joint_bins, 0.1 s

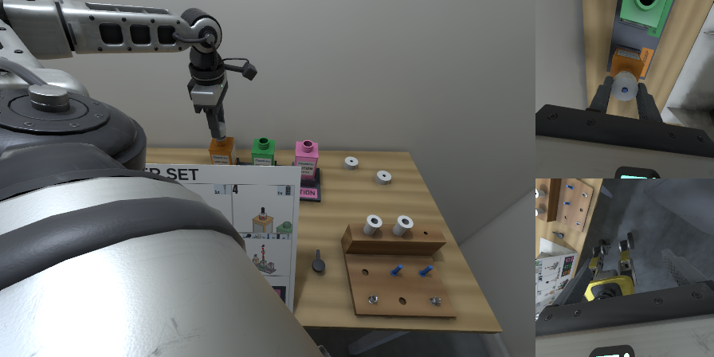R joints 123 51 -81 126 -52 104 -98, 276 -170 404, 0 0 -100, 0 -100 0, 110. L joints 67 102 -78 106 -89 79 140, 296 516 173, 0 0 -100, -70 -72 0, 37. Torso joints 484. Base. Head 52 49. Camera 89 61 535, 41 52 -75, 78 -62 0

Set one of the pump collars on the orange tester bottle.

128 128 128 128 128 128 128 255 127 128 127 128 128 126 128 63 128 128 128 128 128 128
